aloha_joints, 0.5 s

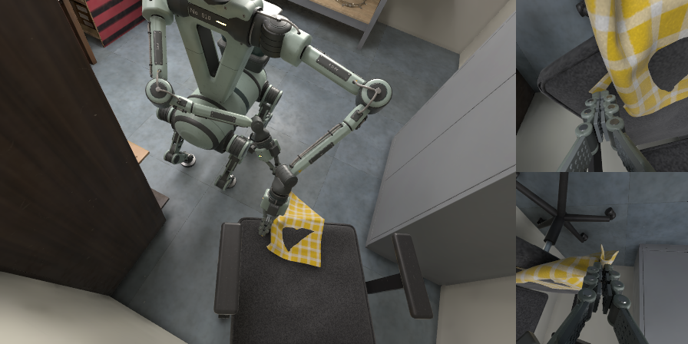R joints 56 -23 -109 81 -155 51 -125, 278 420 482, 21 66 -72, -95 31 0, 2. L joints 85 83 -118 108 54 -40 51, 507 450 487, 44 5 -90, -12 99 0, 0. Torso joints 141. Camera 821 443 1373, -50 -11 -86, -44 89 14
[1.487, 1.450, -2.065, 1.893, 0.941, -0.692, 0.898, 0.00, 0.970, -0.405, -1.906, 1.410, -2.713, 0.884, -2.190, 0.01, 0.141]

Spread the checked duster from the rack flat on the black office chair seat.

[1.538, 1.334, -2.129, 1.877, 0.809, -0.781, 1.261, 0.00, 0.973, -0.404, -1.905, 1.411, -2.710, 0.884, -2.192, 0.00, 0.140]
